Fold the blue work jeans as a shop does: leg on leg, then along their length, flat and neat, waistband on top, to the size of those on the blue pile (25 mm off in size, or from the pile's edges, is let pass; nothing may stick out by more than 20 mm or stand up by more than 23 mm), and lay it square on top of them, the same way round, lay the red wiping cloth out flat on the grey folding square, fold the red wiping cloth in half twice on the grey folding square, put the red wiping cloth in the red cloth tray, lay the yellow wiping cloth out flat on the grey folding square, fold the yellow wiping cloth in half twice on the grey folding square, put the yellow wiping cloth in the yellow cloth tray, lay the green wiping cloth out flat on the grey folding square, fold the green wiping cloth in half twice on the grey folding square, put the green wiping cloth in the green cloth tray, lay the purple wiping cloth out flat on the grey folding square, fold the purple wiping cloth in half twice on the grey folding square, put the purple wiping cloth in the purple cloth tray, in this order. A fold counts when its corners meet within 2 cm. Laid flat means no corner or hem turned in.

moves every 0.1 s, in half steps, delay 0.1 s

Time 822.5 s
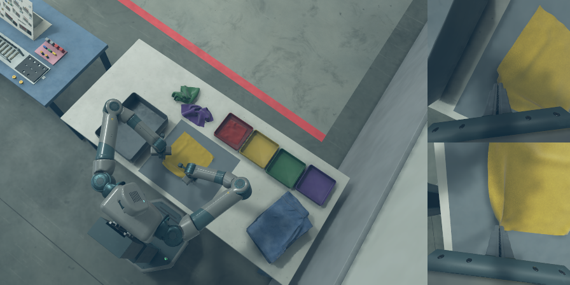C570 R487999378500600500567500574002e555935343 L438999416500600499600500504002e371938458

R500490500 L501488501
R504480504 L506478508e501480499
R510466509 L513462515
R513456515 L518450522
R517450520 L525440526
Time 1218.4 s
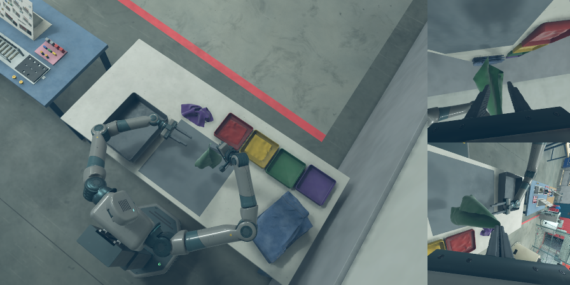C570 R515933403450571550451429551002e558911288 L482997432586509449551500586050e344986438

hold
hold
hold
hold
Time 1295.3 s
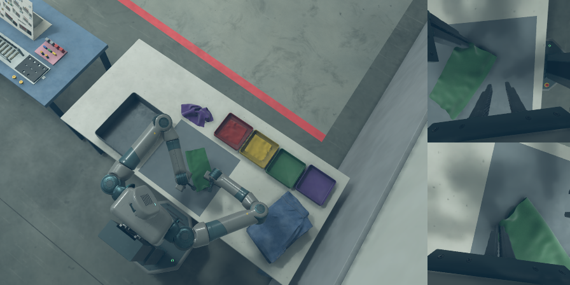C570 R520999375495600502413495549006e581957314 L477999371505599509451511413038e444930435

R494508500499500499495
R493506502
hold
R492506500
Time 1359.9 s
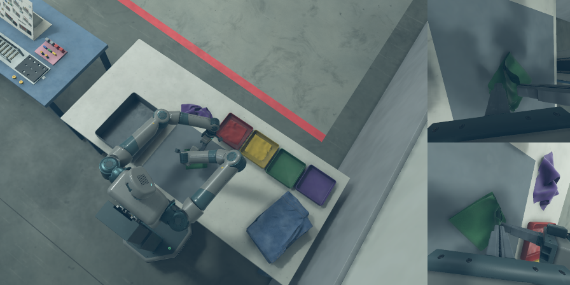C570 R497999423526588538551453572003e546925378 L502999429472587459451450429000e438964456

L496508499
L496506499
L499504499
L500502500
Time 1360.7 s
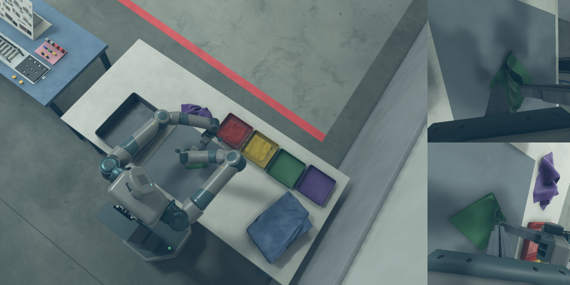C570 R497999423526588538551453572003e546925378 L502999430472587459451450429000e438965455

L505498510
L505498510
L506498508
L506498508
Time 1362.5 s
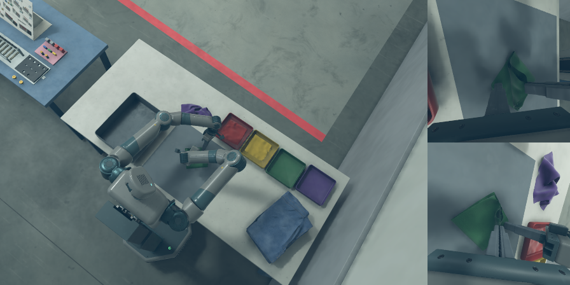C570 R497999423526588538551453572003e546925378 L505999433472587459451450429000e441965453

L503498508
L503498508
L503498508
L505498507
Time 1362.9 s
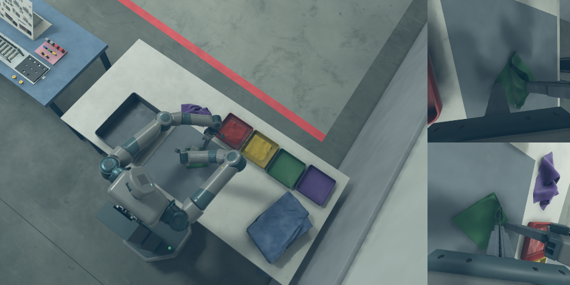C570 R497999423526588538551453572003e546925378 L506999435472587459451450429000e442965452

L503498506
L503498506
hold
hold
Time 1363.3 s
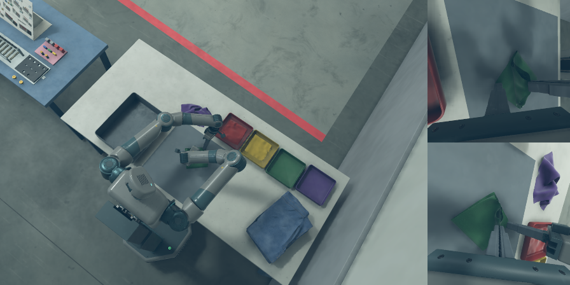C570 R497999423526588538551453572003e546925378 L506999436472587459451450429000e443965451

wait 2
L499500501
hold
L500500503
L500500503
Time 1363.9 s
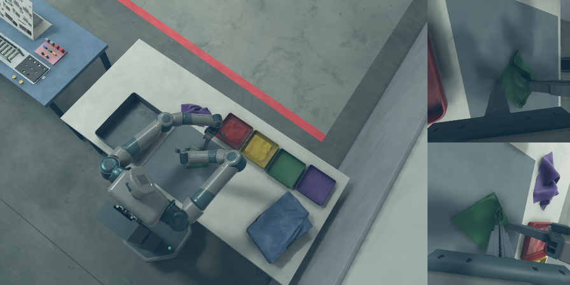C570 R497999423526588538551453572003e546925378 L507999437472587459451450429000e444965451

L500502503
L500504500
hold
L499504499
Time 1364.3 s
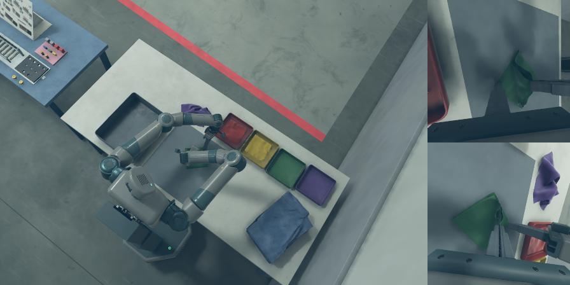C570 R497999423526588538551453572003e546925378 L507999437472587459451450429000e445965450

L499504499
hold
L499506499
hold
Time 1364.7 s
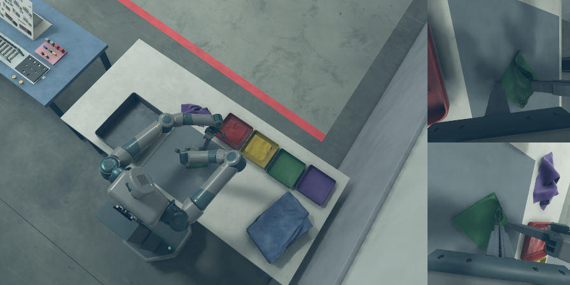C570 R496999423526588538551453572003e546925378 L507999437472587459451450429000e445965449

hold
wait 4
L497504500
L499502501
L499498504
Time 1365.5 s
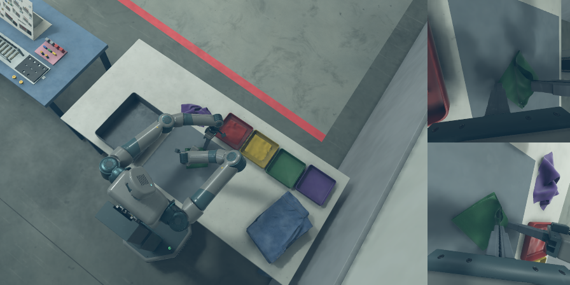C570 R496999423526588538551453572003e546925378 L507999437471587459451450429000e445966449

L500492506
L500486508
L498478511501498499500e507484501
L494472516501496499500
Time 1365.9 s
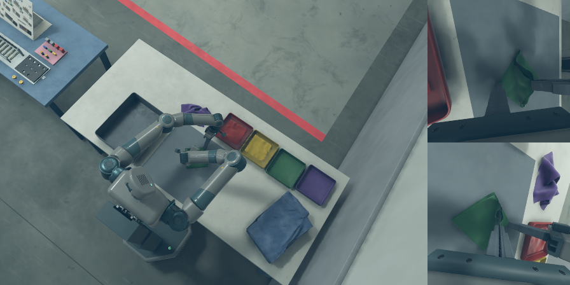C570 R497999423526589538551453572003e546925378 L508999438471587459451450429000e446965449

L486468525504486498500
L476464535506478497500
L470462545507470495500
L467460548507468495500
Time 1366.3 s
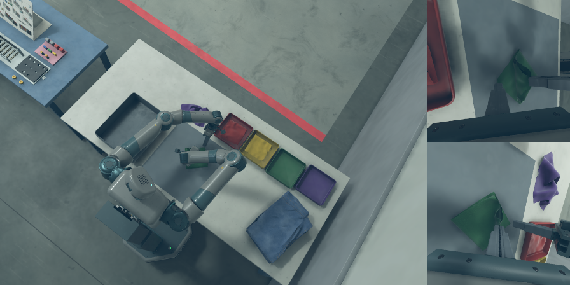C570 R497999423526588538551453572003e546925379 L506999442474588459454452425000e442962453

L469466542507470495500
L475472534506476497500
hold
L492490509501492499500
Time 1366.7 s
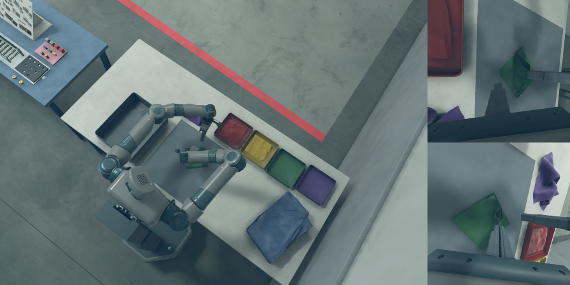C570 R496999423526588538551453572003e546925379 L502999449483590459466456417000e431958461

L496496502
hold
hold
hold
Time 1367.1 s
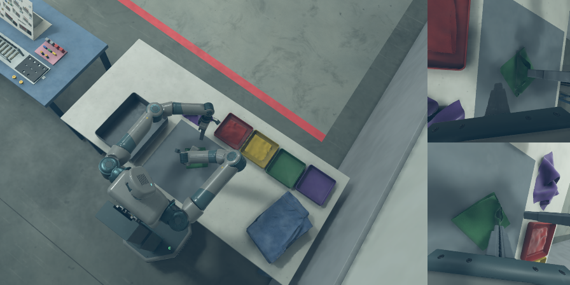C570 R497999423526588538551453572003e546925379 L501999451485590459469457416000e428957463

L493496499500496500500
L489496501501490501514
R500498500499500501500 L478494504503482500507e466492520
R500498500496500502500 L469492507503474500500
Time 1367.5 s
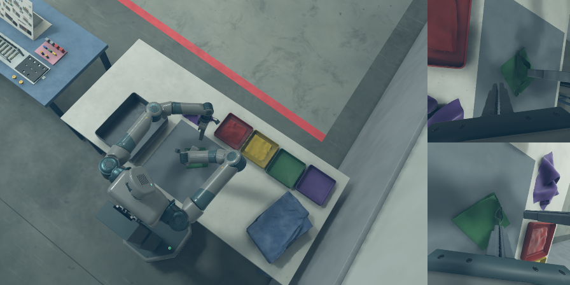C570 R496999423526589538551453573003e546925379 L500999451486590459471457415015e427957463

R501498501494500503500 L459490509506464500500
R501498501493500505500 L451488509506458500505
R501498501493500505500 L447488508506452500500
R501498501492500506500 L445488507506450500500
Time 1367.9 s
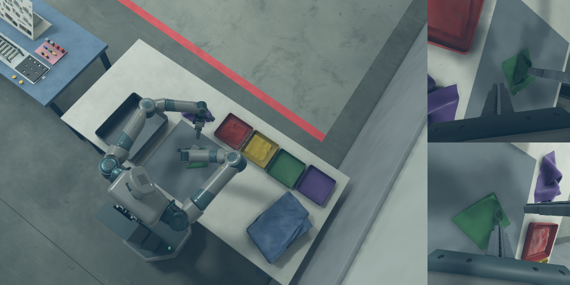C570 R497999424525590536552457574003e547924378 L494999452494591460488460409008e417955469

R500498503492500506500e504490493 L446490505506450500500e405484530
R502500504490500508500 L451492504506452500504
R503500503490500508500 L455492499506454500500
R504502504489500509500 L456492495504454501500
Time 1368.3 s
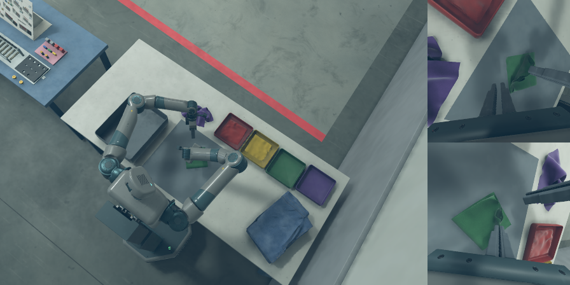C570 R497999424522593531553462576003e548923376 L486999454504593463512463408012e401952474

R505502507488500508500 L456492489504454501500
R506504508486500509500 L453494484506452503504
R508504510484500512500 L451496480506450503500
R509506511482500514500 L449496478504450504500e435480506
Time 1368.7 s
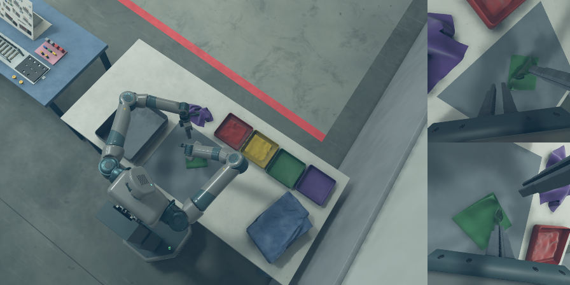C570 R498999426517595525555470578003e549922375 L479999452512594468535466413016e389950477

R509506511481500515500 L451496477504452504500
R509506511479500514500e503506500 L454496477504456504504
R509506511479500514500 L456498474504460504500
R509506511479500514500 L461498475504464501500
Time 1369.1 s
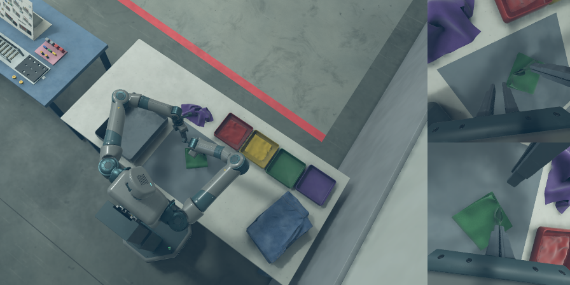C570 R500999428510598514556483581003e550923374 L472999449518595475557469424020e379947478

R508508510481500515500 L466496475503468503500
R508510510480500517500 L471494476503472503500
R509512511480500517500 L472494474503474503500
R512516511477500517500 L473496473503476503503
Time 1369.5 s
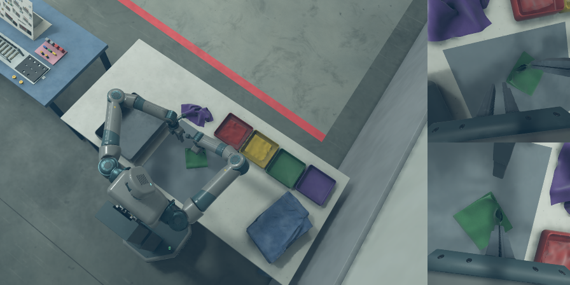C570 R501999430502600503557496582003e551925374 L467999446521596481570472434020e372945478

R510516509477500517500 L475498474502480504500
R509518508478500515500 L478498477502484504500
R509516508481500512500 L484498482502488504500
R509516508485500511500 L490498488501492501500
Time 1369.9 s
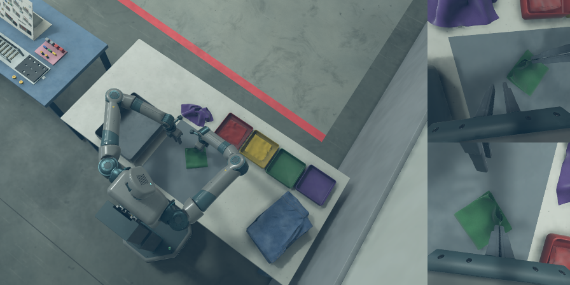C570 R503999431493599491557512581003e551932375 L463999442521596484577474442023e370944478

R507514507488500508500
R506512505490500508500 L498498496500498500504
R506512505492500506500e489522512
R504512504493500505500 L500498497500500500497
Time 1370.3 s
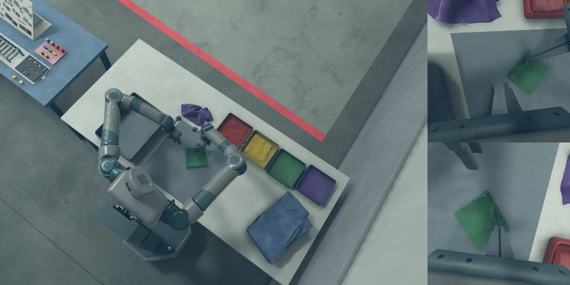C570 R504999433489598484556520580003e550937377 L462999442521597485579474444027e369944477

R504510504494500503500
R503508503
R501506501
R500506497
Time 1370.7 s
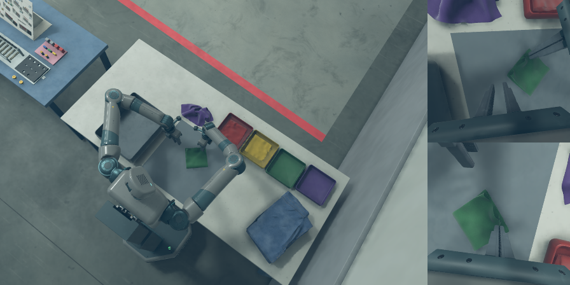C570 R504999434487597481556523580003e549939378 L462999442521597485579474444025e369944477

R500506497503500500500
R500504497504500498500
R500504497
hold
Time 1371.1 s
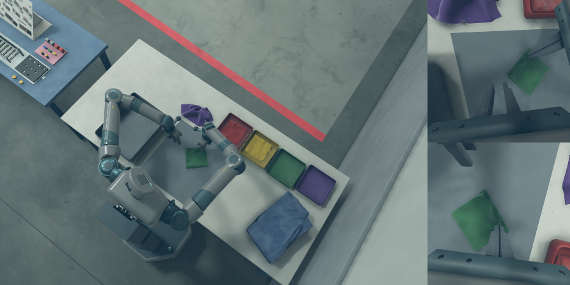C570 R504999434487597482556522580003e549940378 L462999441521597485579474444025e369944477

R500502497501500499500
R500500497
hold
hold
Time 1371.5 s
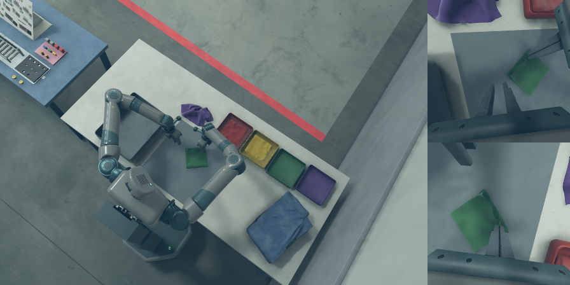C570 R504999434488598483556521580003e549940378 L462999442521597485579474444025e369944477

hold
hold
R501498496 L501498496
hold
hold
L503498497
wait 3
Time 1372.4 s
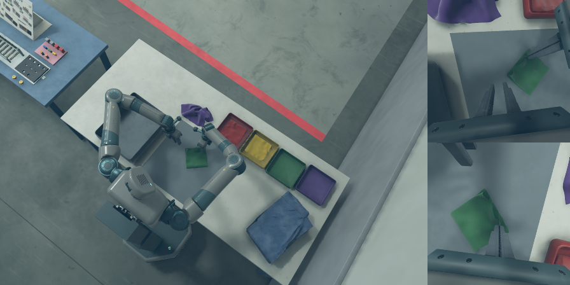C570 R504999434488598483556521580003e549940378 L462999441521597485579474444025e369944477

R501498499504500498514
R503498500507500495508
R504498501512500492500
R507496504516500488504
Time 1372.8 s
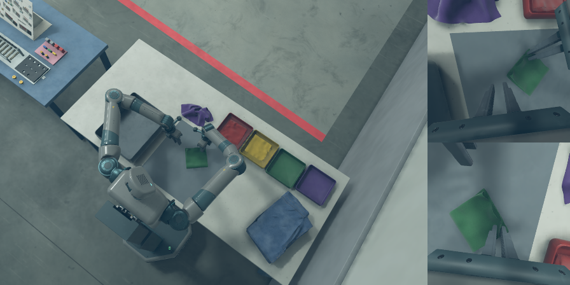C570 R505999434489598484556519581011e549939378 L462999441521597485579474444025e369944477

R507496507519500488500
R507496507518500489508
R506496505514500491500e499480499
R506496505512500492507 Le506494500
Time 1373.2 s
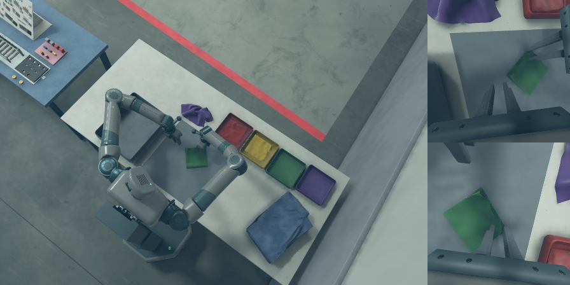C570 R506999435495600494557508582024e550936377 L462999441521597485579474444025e369944478

R506494508
R506496508507500495507
R507498507507500495500
R507498507506500497505
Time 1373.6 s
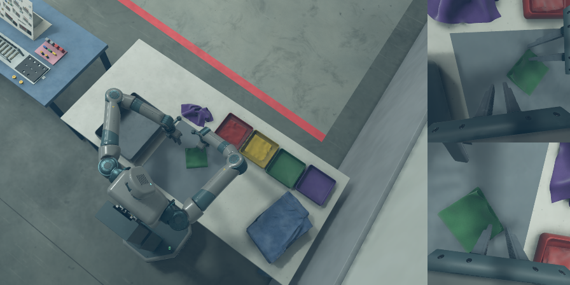C570 R507999437499600498557502582038e550933377 L462999441521597485579474444025e370943478

hold
R503500500
R500502497500500500500
R498506496499500501500
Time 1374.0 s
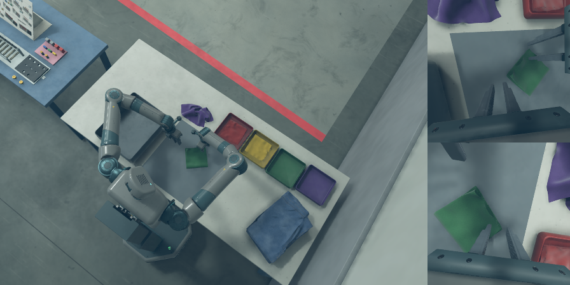C570 R507999437500600500557500582043e550933377 L462999441521597485579474444025e370943478

R498508496496500502500
R498510496
R498508496496500502500
R498508496497500503500
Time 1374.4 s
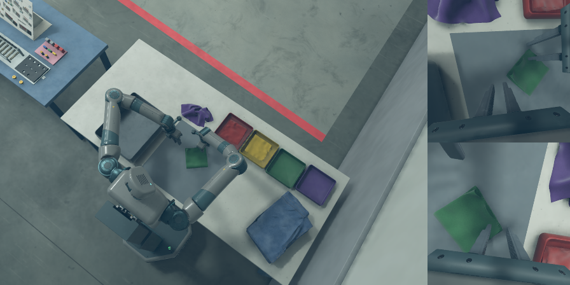C570 R507999437499600498557502582043e549934377 L462999441521597485579474444025e370943478

R500506497497500503500
R501506499497500503500
R501506499
hold
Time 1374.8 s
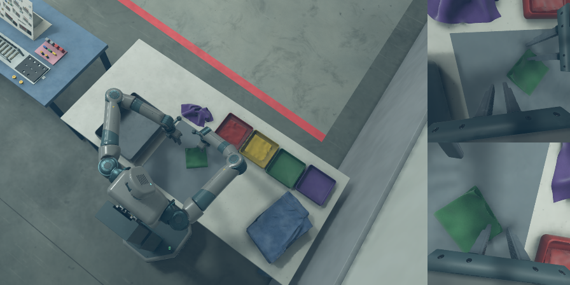C570 R507999437497600497557504582043e549936377 L462999441521597485579474444025e370943478

R500504497499500501500
hold
hold
hold
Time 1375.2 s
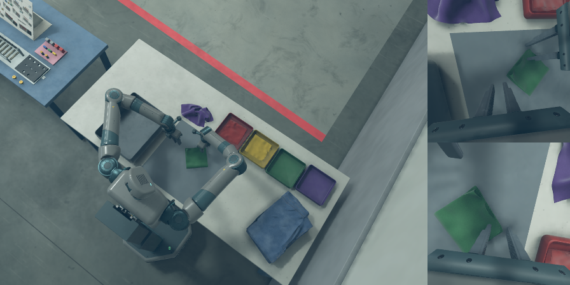C570 R507999437497600496557505582043e549936377 L462999441521597485579474444025e370943478

R500504497500500500503
R498504496500500500495
R500504494
R498504493500500500496
R497504492
